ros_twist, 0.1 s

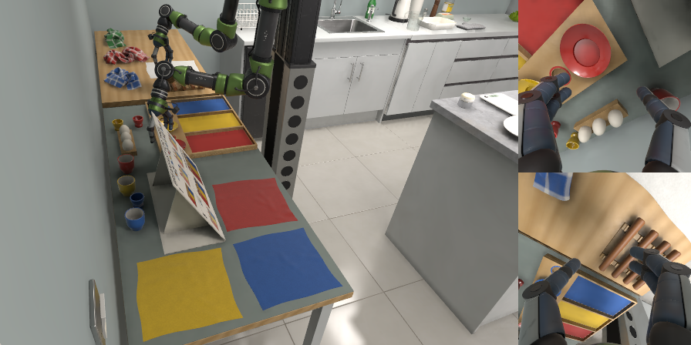R 402 -475 963, -1 0 -100, -71 -70 0, 70, tips 0 -44 146, 12 43 147, -12 43 147. L 464 147 911, 0 0 -100, 60 80 0, 96, tips 0 56 146, 12 -57 147, -12 -56 147. Base. Camera 504 1455 1685, -27 -76 -60, -96 28 8

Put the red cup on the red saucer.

right_twist: {linear: {x: 0.000, y: 0.000, z: 0.000}, angular: {x: 0.00, y: 0.00, z: 0.00}}
right_gripper: {position: 0.070}
right_thumb: {thumb_x: 0.000, thumb_y: 0.000, thumb_z: 0.000}
right_index: {index_x: 0.000, index_y: 0.000, index_z: 0.000}
right_middle: {middle_x: 0.000, middle_y: 0.000, middle_z: 0.000}
left_twist: {linear: {x: 0.213, y: 0.051, z: -0.012}, angular: {x: -0.01, y: 0.02, z: -0.09}}
left_gripper: {position: 0.090}
left_thumb: {thumb_x: 0.000, thumb_y: -0.041, thumb_z: -0.002}
left_index: {index_x: 0.000, index_y: 0.051, index_z: 0.004}
left_middle: {middle_x: 0.000, middle_y: 0.036, middle_z: -0.001}
cmd_vel: {linear: {x: 0.000, y: 0.000}, angular: {z: 0.00}}
